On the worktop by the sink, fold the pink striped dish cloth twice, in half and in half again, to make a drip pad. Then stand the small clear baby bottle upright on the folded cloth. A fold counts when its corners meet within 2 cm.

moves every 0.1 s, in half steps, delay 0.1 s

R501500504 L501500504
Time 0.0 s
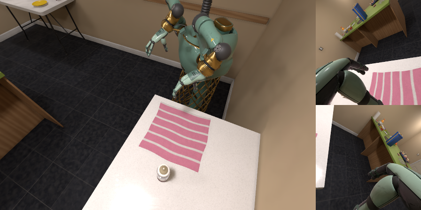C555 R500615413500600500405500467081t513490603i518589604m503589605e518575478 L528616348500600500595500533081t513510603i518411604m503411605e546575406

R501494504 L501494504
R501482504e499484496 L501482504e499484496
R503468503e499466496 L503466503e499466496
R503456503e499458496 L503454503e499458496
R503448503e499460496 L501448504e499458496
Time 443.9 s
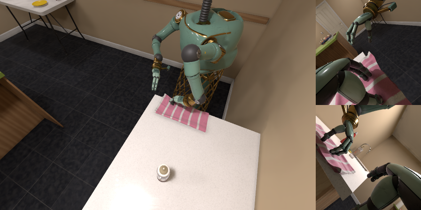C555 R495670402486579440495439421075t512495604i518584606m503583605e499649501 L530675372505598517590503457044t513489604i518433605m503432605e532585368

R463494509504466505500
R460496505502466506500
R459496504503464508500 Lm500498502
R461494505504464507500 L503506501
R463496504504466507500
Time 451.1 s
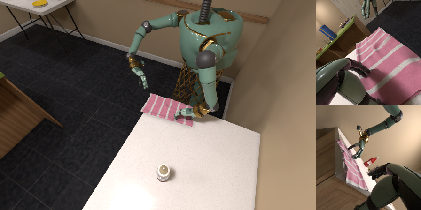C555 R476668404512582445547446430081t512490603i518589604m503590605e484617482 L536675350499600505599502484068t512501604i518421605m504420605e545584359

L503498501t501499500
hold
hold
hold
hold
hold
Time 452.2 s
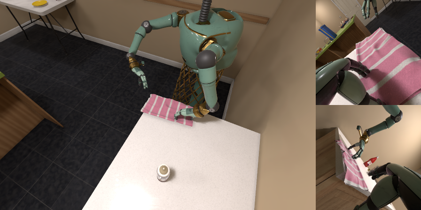C555 R476668404512582445547446430081t512490603i518589604m503590605e484617482 L536675349499600505599502484068t513501604i518421605m504420605e545584359

L493502486499508503500
L495502485501508502500
L495502487500508500500
L497502492t498499500
Lt498498500
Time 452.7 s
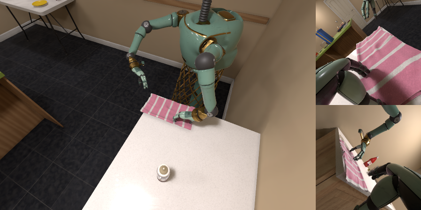C555 R476668404512582445547446430081t512490603i518589604m503590605e484617482 L534675345499600505597502476068t514502604i518421605m504420605e544586358

hold
hold
L501476502t498500500i500498500m500498500
Rt500503501i500496501m500496500 L495452504t498502500i500496500m500496500
R506498500497500499500t500504501i500495501m500495500 L475448515496502493500t500504500i500496500
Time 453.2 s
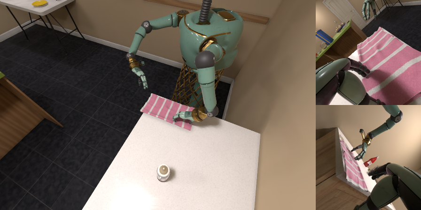C555 R476668404512583445547446430081t513490603i518588605m503589605e484617482 L533670344499600505597502475070t512502604i518419605m504419605e544582360

R509496495493502498500t500504501i500494501m500495500 L452456527490502484500
R512496492490502497500t500506500i500496500m500495500 L428470535486502477500t501502500e429476588
R513496489490502497500t500504501i500498500m500499500 L414482540482504472500e422494601
R514496487489502498500t500510502i500495501m500497501 L409488544482504472500e431508606
R518496483489502498500t500503500i500498500m500498500 L411490541482504472500
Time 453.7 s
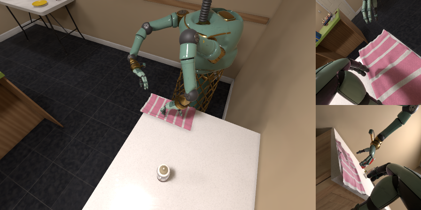C555 R478667400513578439544441433073t513497605i518581606m503583605e484619482 L516663351519598493594480474076t512505604i518416605m504417605e530576379

R517496482489504498500t500510501i500494501m500496500 L412492541482504472500
R517496482489504498500t501515500i500491501m500494500 L413496543483504474500e468532568
R518496479489502498500t500495499i500503499m500501500 L414506546483504474500e475538544
R521500474488502496500m500502500 L416518546483502476500e474552528
R520502472488502496500 L418526545483502476500e471570514
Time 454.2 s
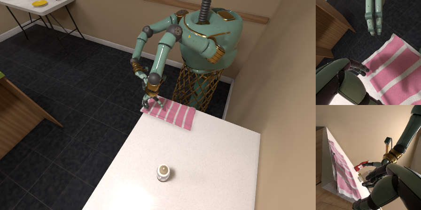C555 R482667394513571431541433439059t513506606i518576606m503579606e485624480 L493662362544587476584451476076t512505604i518416605m504417605e519583402

R518508473489502498500t500495499 L426534542486504477500e473582496
R518526479491502499500i500501500 L453546531488502485500e480572479
R519544487 L484556514494500494500e488556472
R517548494 L501554502497500499500e495544472
R514542497 L509544497e497532473
